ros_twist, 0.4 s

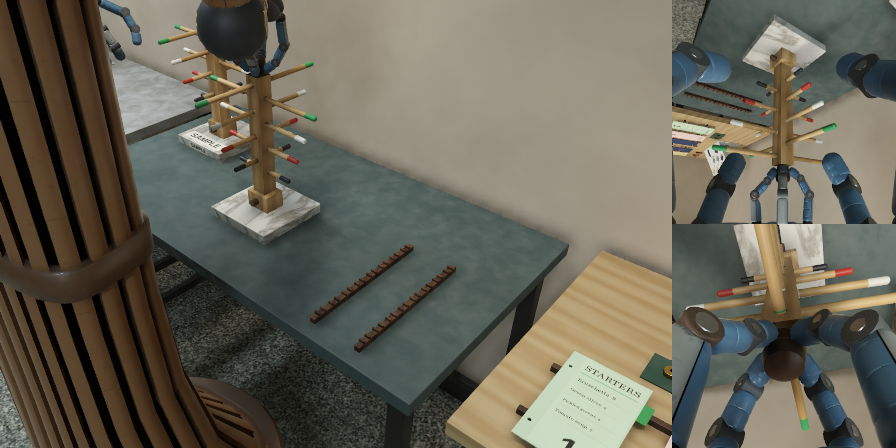R 479 16 1161, 0 0 -100, 90 43 0, 24, tips 0 -21 176, 21 0 177, 0 23 177, -23 0 177. L 333 324 1166, 24 -49 -84, 37 84 -39, 120, tips 0 70 179, 70 0 179, 0 -70 179, -69 0 179. Camera -573 -857 1657, 70 44 -56, 53 -84 1

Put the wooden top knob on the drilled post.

right_twist: {linear: {x: 0.000, y: -0.001, z: 0.001}, angular: {x: -0.01, y: 0.00, z: -1.23}}
right_gripper: {position: 0.010}
right_thumb: {thumb_x: 0.000, thumb_y: 0.000, thumb_z: 0.000}
right_index: {index_x: 0.000, index_y: 0.000, index_z: 0.000}
right_middle: {middle_x: 0.000, middle_y: 0.000, middle_z: 0.000}
right_ring: {ring_x: 0.000, ring_y: 0.000, ring_z: 0.000}
left_twist: {linear: {x: 0.000, y: 0.000, z: 0.000}, angular: {x: 0.00, y: 0.00, z: 0.00}}
left_gripper: {position: 0.120}
left_thumb: {thumb_x: 0.000, thumb_y: 0.000, thumb_z: 0.000}
left_index: {index_x: 0.000, index_y: 0.000, index_z: 0.000}
left_middle: {middle_x: 0.000, middle_y: 0.000, middle_z: 0.000}
left_ring: {ring_x: 0.000, ring_y: 0.000, ring_z: 0.000}
